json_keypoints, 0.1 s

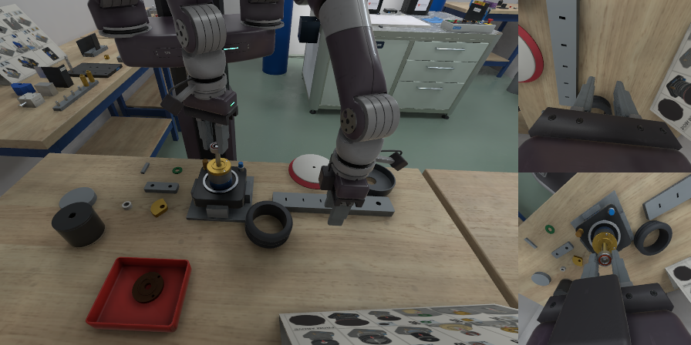R 413 -29 181, 0 0 -100, 64 76 0, 27. L 600 181 96, 0 0 -100, 93 -35 0, 36. Base. Camera 851 -71 499, -69 23 -68, 30 95 2
{"right": {"points": [412.8, -28.4, 301.4, 397.5, -46.7, 181.5, 427.7, -10.8, 181.4]}, "left": {"points": [600.1, 181.3, 216.0, 626.4, 171.5, 96.0, 573.9, 191.4, 96.0]}, "base": [0.0, 0.0, 0.000]}

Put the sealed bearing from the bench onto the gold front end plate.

{"right": {"points": [411.1, -28.2, 300.6, 404.4, -36.1, 180.6, 417.3, -20.9, 180.6]}, "left": {"points": [600.3, 181.1, 215.9, 626.6, 171.4, 95.9, 574.2, 191.3, 95.9]}, "base": [0.3, 0.0, 0.000]}
